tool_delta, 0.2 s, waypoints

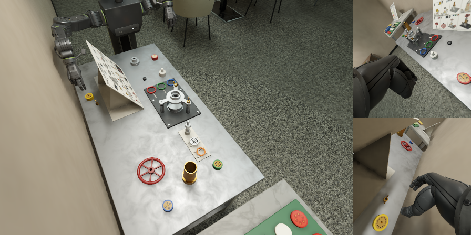R -507 752 789, 0 100 0, 40 0 -92, 55, tips 12 5 104, 20 73 106, 5 73 105, -8 34 56, -18 33 50. L -51 688 1252, 0 100 0, -29 0 96, 0, tips 18 -37 67, 15 -40 105, 5 -36 63, -8 -34 56, -19 -32 50. Base. Camera 916, 0 80 60, 100 0 0

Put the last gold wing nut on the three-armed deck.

R500500511500500500493t500508500i500498500m500497500r500500499l500500499 L500500500t500500501i500500500m500500500r500500500l500500500 B500500500
